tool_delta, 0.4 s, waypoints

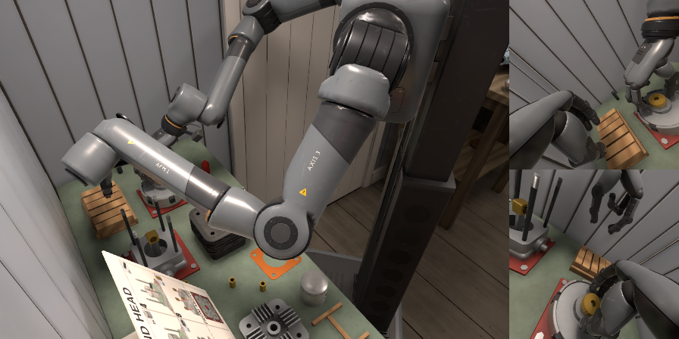R -261 665 733, -1 100 1, -93 0 -37, 44, tips 17 16 123, 26 77 124, 6 77 124, -13 40 66. L -354 584 613, -9 99 14, 56 17 -81, 30, tips 17 -24 123, 26 -70 125, 6 -70 124, -13 -40 67. Base. Camera 743, -1 66 75, 100 2 0

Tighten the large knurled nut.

R499500500501501445501t500499500i501500500m500500500r500500500 L500500500500500500501t500500500i500500500m500500500r500500500 B500500500
